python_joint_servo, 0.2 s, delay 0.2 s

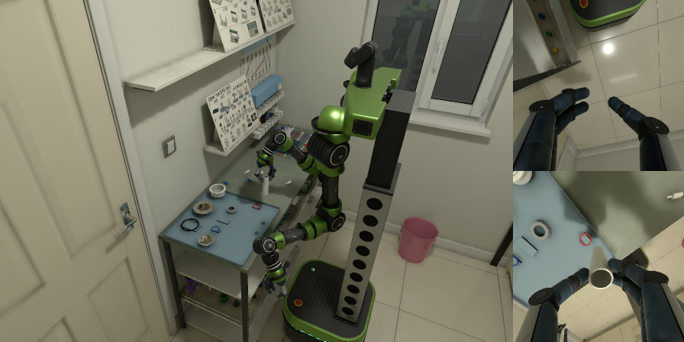R joints -31 10 127 16 -100 162, 427 25 981, -2 -2 -100, -54 -84 2, 25, tips 0 -20 145, 12 22 146, -12 22 146. L joints 58 -16 114 -40 -103 -86, 160 479 764, 0 0 -100, -94 35 0, 26, tips 0 22 146, 12 -21 146, -12 -21 146. Torso joints 607. Base. Camera -169 1314 1980, 37 -74 -56, -89 -45 0
right.servo_j([-0.546, 0.166, 2.211, 0.284, -1.745, 2.835])
right.gripper.move(0.025)
right.move_thumb(0.000, -0.020, 0.145)
right.move_index(0.012, 0.022, 0.146)
right.move_middle(-0.012, 0.022, 0.146)
left.servo_j([1.010, -0.288, 1.994, -0.706, -1.805, -1.501])
left.gripper.move(0.026)
left.move_thumb(0.000, 0.022, 0.146)
left.move_index(0.012, -0.021, 0.146)
left.move_middle(-0.012, -0.021, 0.146)
torso.move(0.607)
base.move(0.000, 0.000, 0.000)

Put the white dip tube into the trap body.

right.servo_j([-0.176, 0.153, 2.332, 0.296, -1.858, 2.849])
right.gripper.move(0.010)
right.move_thumb(0.000, -0.015, 0.143)
right.move_index(0.012, 0.017, 0.145)
right.move_middle(-0.012, 0.017, 0.145)
left.servo_j([1.009, -0.288, 1.994, -0.707, -1.806, -1.500])
